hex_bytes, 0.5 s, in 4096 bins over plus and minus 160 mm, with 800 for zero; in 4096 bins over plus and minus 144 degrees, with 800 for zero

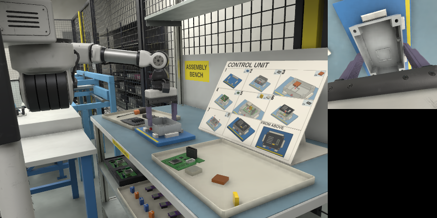R -16 235 931, 0 100 0, -90 0 -44, 89. Base. Camera 1145, -1 20 98, 100 5 0

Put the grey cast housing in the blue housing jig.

8047F985080080080745D800800800
